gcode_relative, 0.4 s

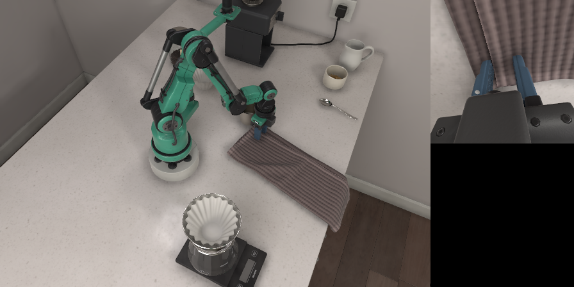R 192 198 23, 0 0 -100, -21 -98 0, 24. Camera 366 -446 841, -27 53 -80, 89 46 0

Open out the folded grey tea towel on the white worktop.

G91 G1 X-1.1 Y-2.2 Z0.3 A0.0 B0.0 C-0.3 S0.0
